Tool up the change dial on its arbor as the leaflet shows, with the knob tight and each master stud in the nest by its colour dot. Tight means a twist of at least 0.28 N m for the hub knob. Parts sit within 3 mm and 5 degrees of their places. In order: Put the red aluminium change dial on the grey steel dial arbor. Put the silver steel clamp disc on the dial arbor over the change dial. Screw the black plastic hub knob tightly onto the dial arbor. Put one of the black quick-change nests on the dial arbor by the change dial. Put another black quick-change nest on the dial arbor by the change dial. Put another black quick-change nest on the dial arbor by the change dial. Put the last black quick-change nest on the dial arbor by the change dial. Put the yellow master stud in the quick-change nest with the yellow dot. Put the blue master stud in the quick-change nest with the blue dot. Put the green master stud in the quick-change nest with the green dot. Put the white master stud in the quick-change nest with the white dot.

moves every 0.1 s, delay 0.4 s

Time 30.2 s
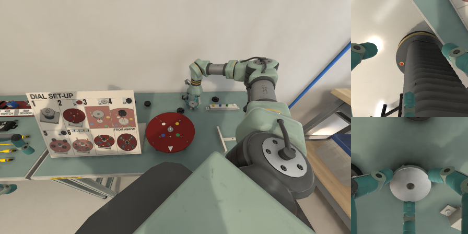C547 R529627400500600500600500502051t500467646i530518646m472516646e577551351 L395575276500600500517500599094t500555647i548473647m452473646e368525211

R465467457
R460470448
R456473441
R458475437
R461478433e481488507
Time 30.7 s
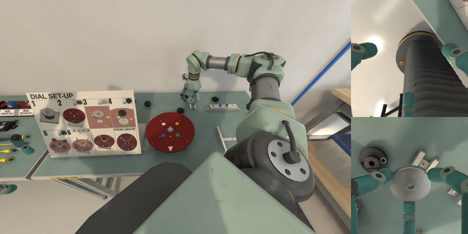C547 R523615393500600500600500502051t500467646i530518646m472516646e579547350 L395575276500600500517500599094t500555647i548473647m452473646e368525211

R465482430e480487507
R469488427e476492509
R473495428e473496510
R477501434e470498510
R482505446
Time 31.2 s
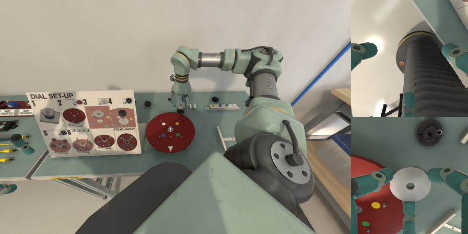C547 R505605369500600501600500502051t500467646i530518646m472516646e575543352 L395575276500600500517500599094t500555647i548473647m452473646e368525211

R487507459
R492506474i487490496
R496504486
hold
hold
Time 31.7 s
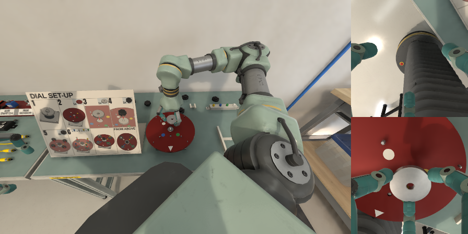C547 R495604343500600501600499502051t500467646i530518646m472516646e565540356 L395574276500600500517500599094t500555647i548473647m452473646e368525212

R500498499
hold
R500499499
R500502499
R500506499
R500510499
R500512499
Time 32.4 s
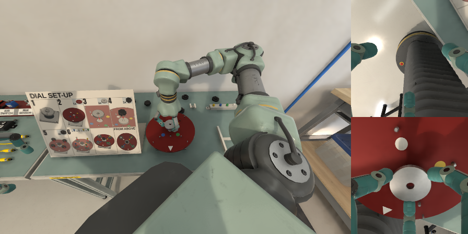C547 R493605338500600500600500502051t500467646i531517646m472516646e560541357 L395574276500600500517500599094t500555647i548473647m452473646e368525211

R501511499
R501509499
Ri486492495m511492496
hold
R500499498
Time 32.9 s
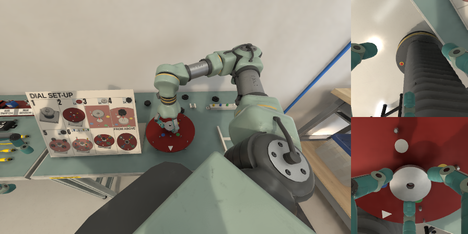C547 R493608338500600500600500502051t500467646i531517646m472516646e560543357 L395574276500600500517500599094t500555647i548473647m452473646e369525211

hold
hold
hold
R500499499t500505498i493495498m506496498
R500500499t500501500i500500501m501500500
